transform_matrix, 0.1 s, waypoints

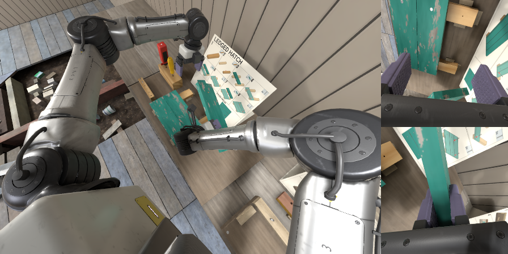R 429 98 217, 86 -15 -49, 40 -40 82, 18. L 552 354 269, -23 2 -97, 94 -27 -22, 94. Base. Head 41 68. Camera 203 38 713, 28 25 -93, 66 -75 0
right matrix: 0.316 0.405 0.858 0.429 0.907 -0.395 -0.147 0.098 0.279 0.825 -0.492 0.217; gripper: 0.018
left matrix: 0.266 0.937 -0.225 0.552 0.963 -0.267 0.023 0.354 -0.039 -0.223 -0.974 0.269; gripper: 0.094
base: 0.000 0.000 0.000
head: 0.719 1.183

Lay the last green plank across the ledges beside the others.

right matrix: 0.060 0.367 0.928 0.458 0.992 -0.124 -0.015 0.138 0.110 0.922 -0.372 0.220; gripper: 0.010
left matrix: 0.270 0.905 -0.330 0.526 0.963 -0.257 0.084 0.231 -0.009 -0.340 -0.940 0.269
head: 0.713 1.184
